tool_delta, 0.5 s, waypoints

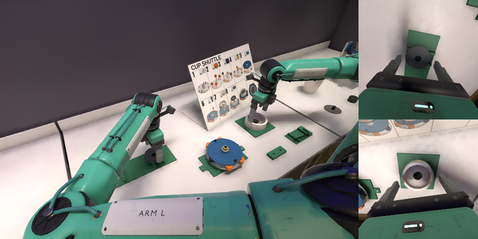R 357 545 699, 0 100 0, 73 0 68, 110. L -95 560 496, 1 100 1, 51 0 -86, 90. Base. Camera 1471, 0 64 77, 100 0 0

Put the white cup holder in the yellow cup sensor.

R499498534500500500500 L500500501499499500500 B500500500
